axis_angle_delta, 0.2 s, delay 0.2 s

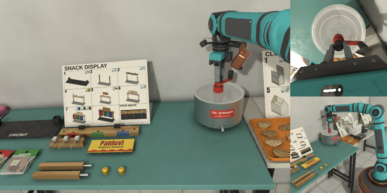R 735 -142 204, 0 0 -100, 57 -82 0, 29. Camera -40 381 641, 85 -21 -48, -30 -95 -11

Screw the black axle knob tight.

position: 0.1 0.0 0.0; rotation: 0.00 0.00 -1.00 32.5; gripper: 0.0
